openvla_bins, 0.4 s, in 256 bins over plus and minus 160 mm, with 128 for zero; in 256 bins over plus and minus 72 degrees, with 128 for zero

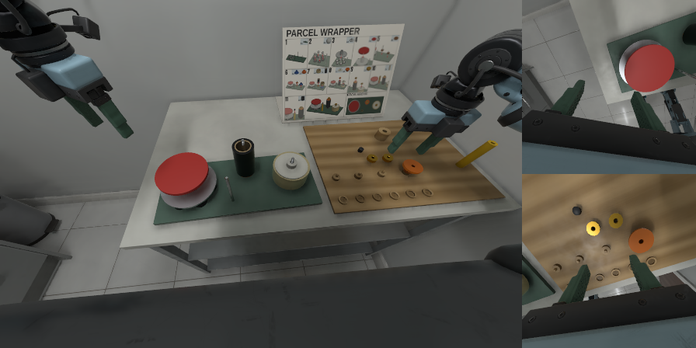R 383 -67 454, -1 59 81, 100 4 -2, 65. L -303 -98 347, 0 58 81, 92 33 -23, 76. Base. Head -5 54. Camera 448, 0 -58 -81

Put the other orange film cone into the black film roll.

175 143 154 128 131 132 158 128 128 128 128 128 128 177 128 128 128 128 128
